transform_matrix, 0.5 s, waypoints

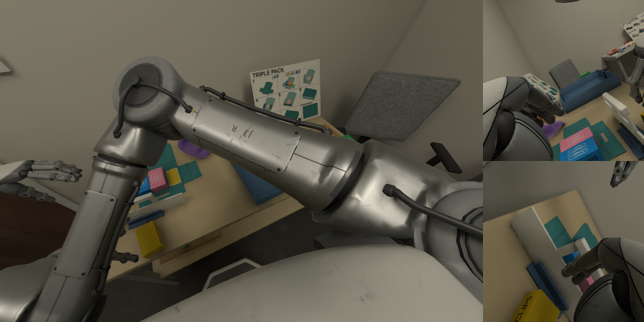R 347 236 96, 9 -37 -92, 97 24 0, 104, tips 9 -10 133, 26 112 135, 7 113 136, -11 43 71. L 547 400 152, -12 -50 -86, -10 86 -49, 104, tips 9 10 133, 25 -112 135, 6 -112 136, -11 -113 131. Base. Camera 126 -23 587, 59 -23 -78, -36 -93 0
right matrix: -0.224 0.970 0.091 0.347 0.897 0.241 -0.370 0.236 -0.381 -0.001 -0.925 0.096; gripper: 0.104; thumb: 0.009 -0.010 0.133; index: 0.026 0.112 0.135; middle: 0.007 0.113 0.136; ring: -0.011 0.043 0.071
left matrix: -0.988 -0.098 -0.123 0.547 -0.024 0.864 -0.503 0.400 0.155 -0.494 -0.855 0.152; gripper: 0.104; thumb: 0.009 0.010 0.133; index: 0.025 -0.112 0.135; middle: 0.006 -0.112 0.136; ring: -0.011 -0.113 0.131
base: 0.000 0.000 0.000

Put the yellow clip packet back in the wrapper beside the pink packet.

right matrix: -0.231 0.968 0.096 0.357 0.898 0.250 -0.362 0.212 -0.374 0.003 -0.927 0.029; index: 0.026 0.113 0.135; middle: 0.007 0.112 0.136
left matrix: -0.988 -0.098 -0.123 0.547 -0.024 0.864 -0.504 0.401 0.155 -0.495 -0.855 0.152; middle: 0.006 -0.112 0.135
